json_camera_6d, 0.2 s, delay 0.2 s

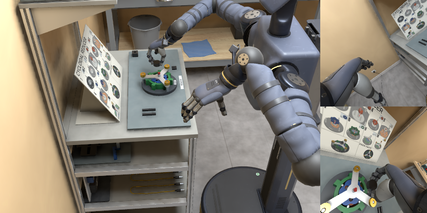R -14 -212 1697, 2 76 65, -89 -28 36, 25, tips 15 28 124, 24 68 125, 6 69 125, -10 43 56, -22 42 51. L 136 20 1083, 2 76 65, 100 -3 1, 96, tips 15 12 123, 21 -106 124, 4 -106 125, -13 -107 122, -28 -104 102. Base. Camera 1053, -2 -76 -65
{"right": {"position": [-0.014, -0.212, 1.697], "rotation": [-0.459, 0.580, -0.673, -0.888, -0.285, 0.361], "gripper": 0.025, "thumb": [0.015, 0.028, 0.124], "index": [0.024, 0.068, 0.125], "middle": [0.006, 0.069, 0.125], "ring": [-0.010, 0.043, 0.056], "little": [-0.022, 0.042, 0.051]}, "left": {"position": [0.136, 0.020, 1.083], "rotation": [-0.026, -0.645, 0.764, 0.999, -0.034, 0.006], "gripper": 0.096, "thumb": [0.015, 0.012, 0.123], "index": [0.021, -0.106, 0.124], "middle": [0.004, -0.106, 0.125], "ring": [-0.013, -0.107, 0.122], "little": [-0.028, -0.104, 0.102]}, "base": [0.000, 0.000, 0.000]}

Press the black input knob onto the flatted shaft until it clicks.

{"right": {"position": [-0.004, -0.181, 1.662], "rotation": [-0.458, 0.581, -0.673, -0.889, -0.280, 0.363], "gripper": 0.010, "thumb": [0.018, 0.056, 0.113], "index": [0.022, 0.054, 0.121], "middle": [0.005, 0.053, 0.119], "ring": [-0.010, 0.043, 0.056], "little": [-0.021, 0.042, 0.051]}, "left": {"position": [0.135, 0.020, 1.083], "rotation": [-0.026, -0.645, 0.763, 0.999, -0.034, 0.005], "gripper": 0.096, "thumb": [0.015, 0.012, 0.123], "index": [0.021, -0.106, 0.124], "middle": [0.004, -0.106, 0.125], "ring": [-0.013, -0.107, 0.122], "little": [-0.028, -0.104, 0.102]}, "base": [0.000, 0.000, 0.000]}
